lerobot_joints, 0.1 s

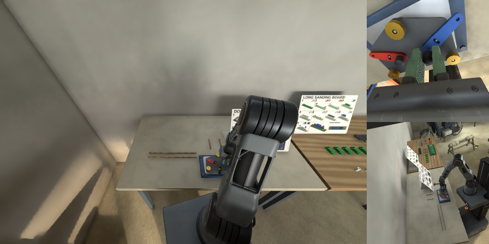R joints 36 22 133 0 25 -10, 325 -194 947, 0 0 -100, -45 -89 0, 17. Torso joints 582. Base. Camera 20 145 1615, 71 -19 -68, -26 -97 0
{"j1.pos": 36.2, "j2.pos": 21.9, "j3.pos": 132.6, "j4.pos": 0.1, "j5.pos": 25.3, "j6.pos": -9.8, "grip.pos": 18, "t1.pos": 582.2, "forward.pos": 0.0, "left.pos": 0.0, "turn_left.pos": 0.0}

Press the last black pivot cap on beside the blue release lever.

{"j1.pos": 36.3, "j2.pos": 22.8, "j3.pos": 132.6, "j4.pos": 0.1, "j5.pos": 24.4, "j6.pos": -9.9, "grip.pos": 0, "t1.pos": 582.2, "forward.pos": 0.0, "left.pos": 0.0, "turn_left.pos": 0.0}
